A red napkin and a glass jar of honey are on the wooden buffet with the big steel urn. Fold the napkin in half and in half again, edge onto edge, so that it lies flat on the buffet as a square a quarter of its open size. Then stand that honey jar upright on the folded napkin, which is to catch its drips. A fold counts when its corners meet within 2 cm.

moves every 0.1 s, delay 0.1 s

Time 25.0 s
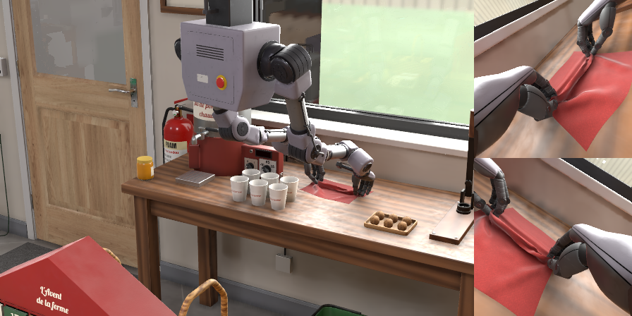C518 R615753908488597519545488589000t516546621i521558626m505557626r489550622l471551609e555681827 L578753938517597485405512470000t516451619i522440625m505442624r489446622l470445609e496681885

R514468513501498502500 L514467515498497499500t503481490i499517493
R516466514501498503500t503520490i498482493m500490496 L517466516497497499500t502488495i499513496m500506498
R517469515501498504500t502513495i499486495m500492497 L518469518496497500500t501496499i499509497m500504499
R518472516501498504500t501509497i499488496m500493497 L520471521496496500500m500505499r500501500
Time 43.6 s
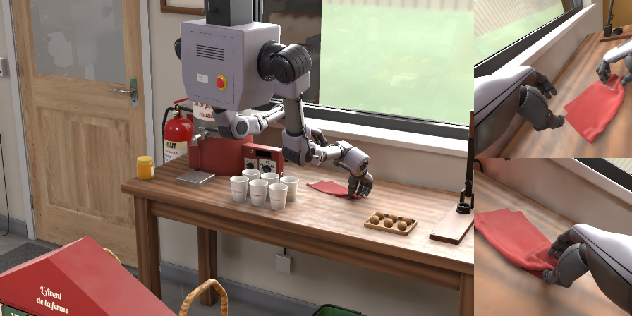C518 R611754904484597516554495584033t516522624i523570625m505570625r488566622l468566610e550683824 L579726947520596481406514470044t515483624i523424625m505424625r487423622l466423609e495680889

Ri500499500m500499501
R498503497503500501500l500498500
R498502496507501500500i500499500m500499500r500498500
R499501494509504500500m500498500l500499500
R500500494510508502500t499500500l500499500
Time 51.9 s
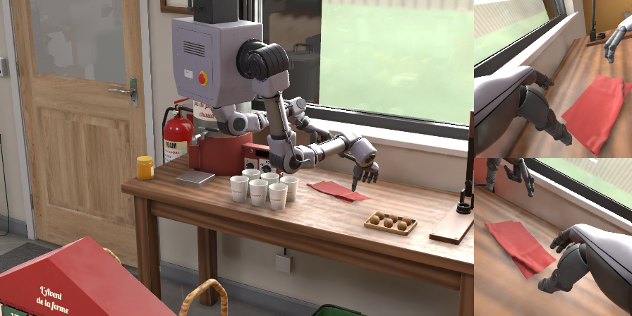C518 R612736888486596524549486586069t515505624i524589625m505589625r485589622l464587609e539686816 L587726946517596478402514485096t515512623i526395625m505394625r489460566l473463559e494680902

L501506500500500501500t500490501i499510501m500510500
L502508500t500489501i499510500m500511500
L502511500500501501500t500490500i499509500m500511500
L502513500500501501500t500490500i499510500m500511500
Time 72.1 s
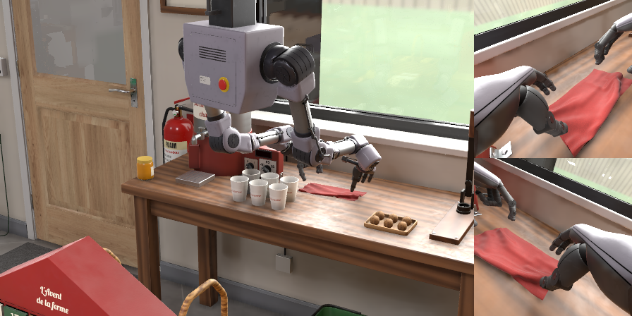C518 R612742905479594528533479592058t515510625i524583625m505583625r486583621l464584609e557681818 L573742934532593482424515437070t515495624i524411625m505411625r489460566l473463559e487687867

hold
hold
hold
B500492500
B501478500
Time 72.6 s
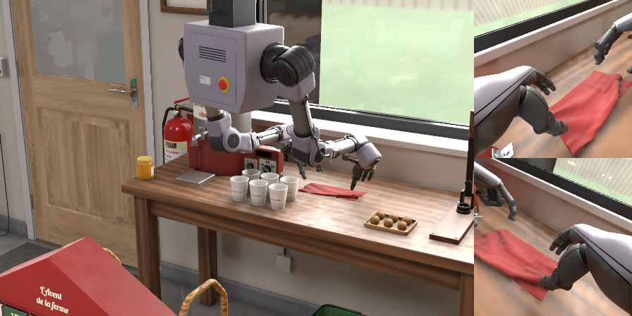C518 R612742905479594528532479592058t515510625i524583625m505583625r486583621l464584609e558681818 L573742933532593482424515437070t515496624i524411625m505411625r489460566l473463559e488687867

R502499498 L502500498 B501461500
B501449500
B501442501
B502442501
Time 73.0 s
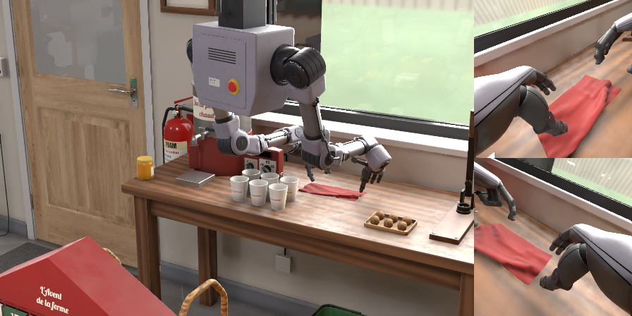C518 R626741891479594528532479592058t515510625i524583625m505583625r486583621l464584609e571681804 L587742920533593482424515437070t515496624i524411625m505411625r489460566l473463559e501687853

B502447501
B501458500
B501471500
hold
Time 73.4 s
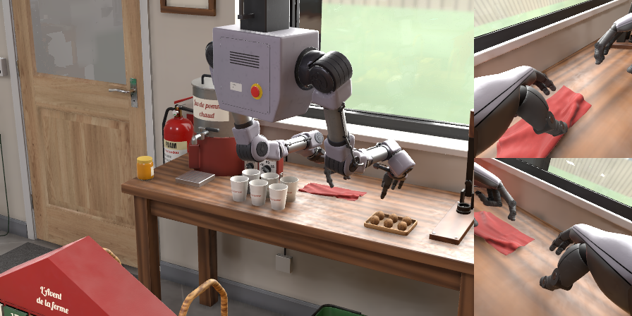C518 R639741879479594528532479592058t515510625i524583625m505583625r486583621l464584609e585681791 L600742907533593482424515437070t515496624i524411625m505411625r489460566l473463559e514687840

hold
hold
hold
hold
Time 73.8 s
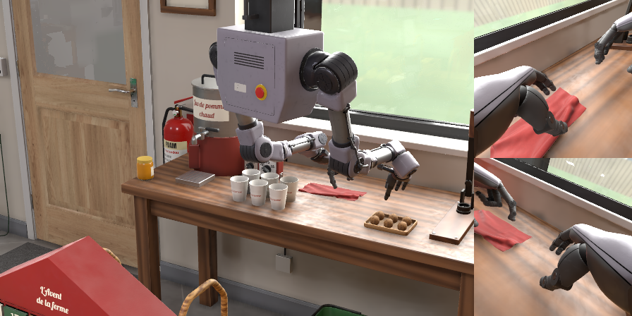C518 R639742879479594528532479592058t515510625i524583625m505583625r486583621l464584609e585681791 L600742907532593483424515437070t515496624i524411625m505411625r489460566l473463559e514687840

hold
hold
L493502503501498502500t500497500i500502500m500502500
L486505505503497505500t500494500i499506500m500505500
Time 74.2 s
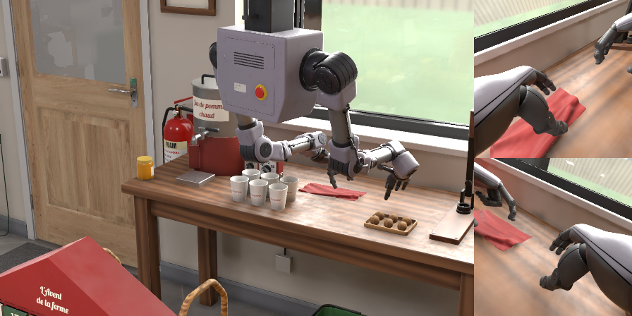C518 R639741879479594528532479592058t515510625i524583625m505583625r486583621l464584609e585681791 L600742907532593483424514436069t515495624i524411625m505411625r489460566l473463559e514687840

L482506506504496506500t500491500i499509500m500509500
L483506506504496506500t500489500i499511500m500510500
L483506507503495506500t500489500i499511500m500511500
L483506507503495506500t500489500i499506500m500510500
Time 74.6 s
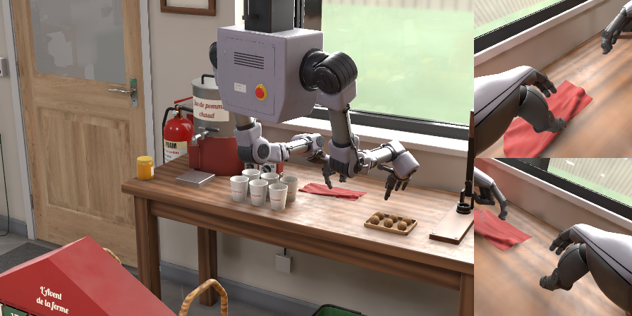C518 R639741879479594528532479592058t515510625i524583625m505583625r486583621l464584609e585681791 L593745910526596489427512433049t515486624i523422625m505421625r489460566l473463559e512687838

L483506506504496506500t500497500i500505500m500505500
L483506506504496506500t500498500i500504500m500504500
L483506506504496506500i500501500m500501500
L482506507504495506500t501489498i500505499m500505499r500500498l500500499
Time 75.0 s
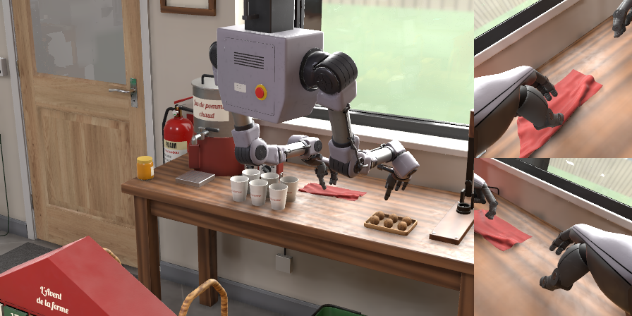C518 R640741878479594528532479592058t515510625i524583625m505583625r486583621l464584609e585681791 L586747913518598495430509429036t515479624i523429625m505429625r489460566l473463559e509688837

L484506506503496506500t500498500i500501500m500501500r500500499l500500501
L485505506503496505500t500496500i500503500m500502500l500499500
L491503504502498503500t500503501i500499501m500498501r500500501l500500501
Li500499500
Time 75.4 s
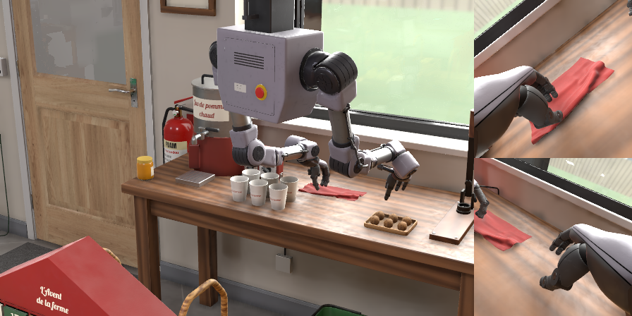C518 R639741879479594528532479592058t515510625i524583625m505583625r486583621l464584609e585681791 L579749915511599501434508425029t515474624i522431625m505431625r489460565l473462559e507688836

Lt500502500
hold
L500501500
L500506500
L500510500
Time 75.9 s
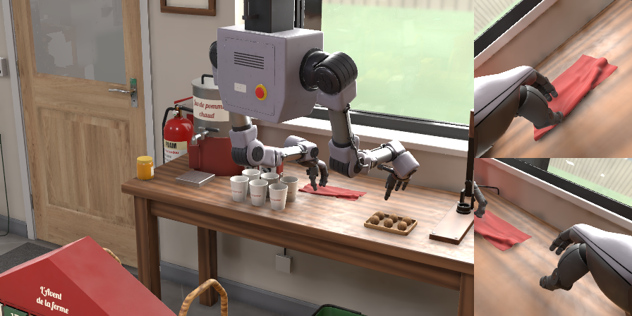C518 R639741879479594528532479592058t515510625i524583625m505583625r486583621l464584609e585681791 L579750915510599501434507426032t515476624i523430625m505430626r489460566l473462560e507688836

L500511501
L500509501t500499500i500501500m500502500
L499505499t500498500
L499501498t501491498i500504499m500505498r500500499l500500498
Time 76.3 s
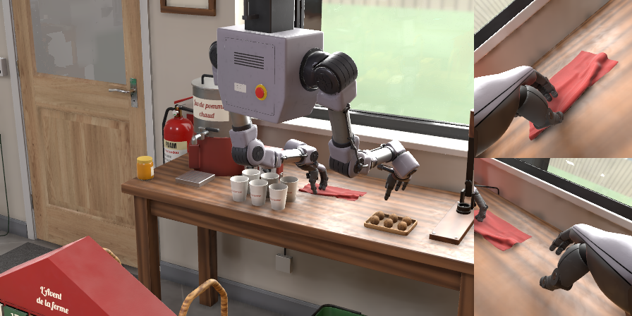C518 R639741879479594528532479592058t515510625i524583625m505583625r486583621l464584609e585681791 L579754916510599501434507426031t515476624i523430625m505430626r489460566l473462560e508688837

L498500497t500498500i500502500m500503500r500500501l500500499
L498500498t500497500i500504500m500505500r500500501
L498500498t499500501r500500501l500500501
L498500497t499498500i500504500m500505500
